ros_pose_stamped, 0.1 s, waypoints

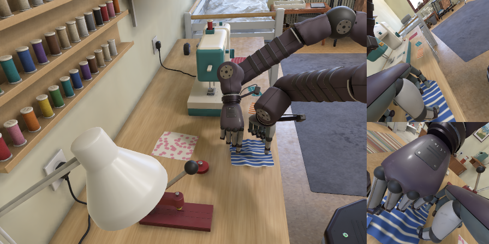R 695 27 37, 0 0 -100, -12 99 0, 25, tips 15 13 140, 15 70 141, 6 35 80, -9 32 70, -22 31 63. L 600 16 37, 0 0 -100, -12 99 0, 29, tips 15 -11 140, 15 -73 141, 6 -35 80, -9 -33 70, -22 -32 62. Camera 677 841 674, 20 -81 -55, -98 -19 -8
right_pose: {position: {x: 0.6953, y: 0.0268, z: 0.0374}, orientation: {x: 0.059, y: -0.998, z: 0.001, w: 0.002}}
right_gripper: {position: 0.0246}
right_thumb: {thumb_x: 0.0151, thumb_y: 0.0130, thumb_z: 0.1399}
right_index: {index_x: 0.0151, index_y: 0.0702, index_z: 0.1407}
right_middle: {middle_x: 0.0064, middle_y: 0.0351, middle_z: 0.0804}
right_ring: {ring_x: -0.0088, ring_y: 0.0322, ring_z: 0.0704}
right_little: {little_x: -0.0222, little_y: 0.0315, little_z: 0.0629}
left_pose: {position: {x: 0.5997, y: 0.0162, z: 0.0370}, orientation: {x: -0.059, y: 0.998, z: -0.001, w: 0.000}}
left_gripper: {position: 0.0286}
left_thumb: {thumb_x: 0.0151, thumb_y: -0.0107, thumb_z: 0.1396}
left_index: {index_x: 0.0152, index_y: -0.0734, index_z: 0.1407}
left_middle: {middle_x: 0.0063, middle_y: -0.0351, middle_z: 0.0798}
left_ring: {ring_x: -0.0087, ring_y: -0.0326, ring_z: 0.0700}
left_little: {little_x: -0.0224, little_y: -0.0320, little_z: 0.0621}

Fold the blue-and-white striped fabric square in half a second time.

right_pose: {position: {x: 0.6954, y: 0.0269, z: 0.0337}, orientation: {x: 0.056, y: -0.998, z: 0.001, w: 0.002}}
right_gripper: {position: 0.0248}
right_thumb: {thumb_x: 0.0149, thumb_y: 0.0134, thumb_z: 0.1399}
right_index: {index_x: 0.0150, index_y: 0.0699, index_z: 0.1402}
right_middle: {middle_x: 0.0064, middle_y: 0.0351, middle_z: 0.0805}
right_ring: {ring_x: -0.0088, ring_y: 0.0322, ring_z: 0.0706}
right_little: {little_x: -0.0223, little_y: 0.0320, little_z: 0.0623}
left_pose: {position: {x: 0.5998, y: 0.0162, z: 0.0332}, orientation: {x: -0.057, y: 0.998, z: -0.001, w: 0.000}}
left_gripper: {position: 0.0288}
left_thumb: {thumb_x: 0.0148, thumb_y: -0.0104, thumb_z: 0.1397}
left_index: {index_x: 0.0153, index_y: -0.0736, index_z: 0.1408}
left_middle: {middle_x: 0.0061, middle_y: -0.0353, middle_z: 0.0791}
left_ring: {ring_x: -0.0087, ring_y: -0.0326, ring_z: 0.0701}
left_little: {little_x: -0.0225, little_y: -0.0326, little_z: 0.0613}
